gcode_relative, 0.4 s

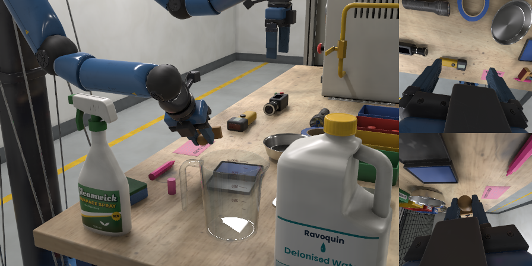R 612 -122 90, 6 65 -76, -97 -13 -19, 27. L 682 216 253, 0 0 -100, 0 -100 0, 94. Camera 1124 -1120 490, -44 84 -33, 89 46 -2

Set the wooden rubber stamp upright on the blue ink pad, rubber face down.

T1 G91 G1 X12.0 Y2.3 Z5.6 A-6.2 B-17.2 C18.7 S0.2
